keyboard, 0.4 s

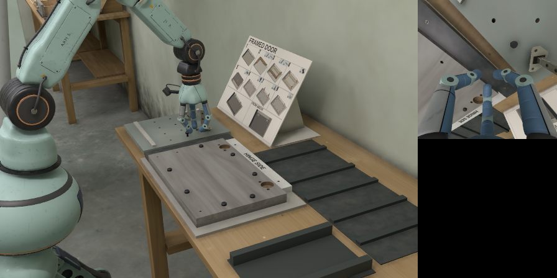R -78 637 1503, 1 100 -1, 79 0 62, 25, tips 0 -20 147, 18 10 147, -18 10 147. Base. Camera 699, -2 41 91, 100 5 0

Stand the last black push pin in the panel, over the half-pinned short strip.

> a24 f6 w53 x1
